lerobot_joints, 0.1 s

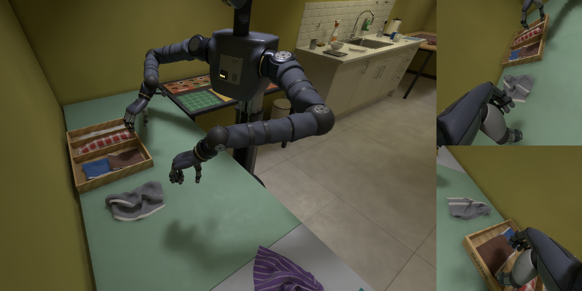R joints 30 73 -50 130 28 -55 59, 476 -275 161, 17 2 -98, 98 11 17, 60, tips 15 9 124, 21 85 126, 4 85 125, -12 84 122, -28 86 110. L joints 75 49 -85 93 93 -46 -26, 580 154 176, 9 -3 -100, -45 89 -6, 41, tips 14 -3 124, 22 -61 126, 4 -57 125, -12 -56 122, -28 -76 109. Torso joints 756. Base. Camera 930 568 732, -63 -48 -61, -62 78 2
{"right_j1.pos": 30.1, "right_j2.pos": 73.2, "right_j3.pos": -50.0, "right_j4.pos": 129.9, "right_j5.pos": 27.6, "right_j6.pos": -55.4, "right_j7.pos": 59.4, "right_grip.pos": 63, "right_thumb_x.pos": 14.5, "right_thumb_y.pos": 9.4, "right_thumb_z.pos": 124.3, "right_index_x.pos": 20.6, "right_index_y.pos": 84.6, "right_index_z.pos": 125.6, "right_middle_x.pos": 4.5, "right_middle_y.pos": 84.9, "right_middle_z.pos": 125.4, "right_ring_x.pos": -12.3, "right_ring_y.pos": 84.4, "right_ring_z.pos": 122.0, "right_little_x.pos": -27.7, "right_little_y.pos": 86.5, "right_little_z.pos": 109.6, "left_j1.pos": 75.2, "left_j2.pos": 48.7, "left_j3.pos": -84.9, "left_j4.pos": 92.9, "left_j5.pos": 93.4, "left_j6.pos": -45.6, "left_j7.pos": -26.5, "left_grip.pos": 43, "left_thumb_x.pos": 13.8, "left_thumb_y.pos": -3.4, "left_thumb_z.pos": 124.1, "left_index_x.pos": 21.8, "left_index_y.pos": -61.5, "left_index_z.pos": 126.4, "left_middle_x.pos": 4.2, "left_middle_y.pos": -57.1, "left_middle_z.pos": 125.4, "left_ring_x.pos": -12.4, "left_ring_y.pos": -56.2, "left_ring_z.pos": 122.0, "left_little_x.pos": -27.6, "left_little_y.pos": -76.2, "left_little_z.pos": 109.4, "t1.pos": 755.6, "forward.pos": 0.0, "left.pos": 0.0, "turn_left.pos": 0.0}

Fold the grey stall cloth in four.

{"right_j1.pos": 30.1, "right_j2.pos": 73.2, "right_j3.pos": -50.0, "right_j4.pos": 129.8, "right_j5.pos": 27.6, "right_j6.pos": -55.4, "right_j7.pos": 59.3, "right_grip.pos": 63, "right_thumb_x.pos": 14.6, "right_thumb_y.pos": 9.5, "right_thumb_z.pos": 124.4, "right_index_x.pos": 20.4, "right_index_y.pos": 84.9, "right_index_z.pos": 125.2, "right_middle_x.pos": 4.5, "right_middle_y.pos": 84.9, "right_middle_z.pos": 125.4, "right_ring_x.pos": -12.2, "right_ring_y.pos": 84.6, "right_ring_z.pos": 122.0, "right_little_x.pos": -27.6, "right_little_y.pos": 86.1, "right_little_z.pos": 109.7, "left_j1.pos": 74.3, "left_j2.pos": 46.2, "left_j3.pos": -84.8, "left_j4.pos": 89.8, "left_j5.pos": 94.1, "left_j6.pos": -45.6, "left_j7.pos": -28.3, "left_grip.pos": 39, "left_thumb_x.pos": 13.7, "left_thumb_y.pos": -3.3, "left_thumb_z.pos": 124.1, "left_index_x.pos": 20.7, "left_index_y.pos": -55.5, "left_index_z.pos": 125.0, "left_middle_x.pos": 4.2, "left_middle_y.pos": -55.6, "left_middle_z.pos": 125.0, "left_ring_x.pos": -12.5, "left_ring_y.pos": -56.1, "left_ring_z.pos": 122.0, "left_little_x.pos": -27.4, "left_little_y.pos": -76.1, "left_little_z.pos": 109.4, "t1.pos": 755.6, "forward.pos": 0.1, "left.pos": 0.0, "turn_left.pos": 0.0}
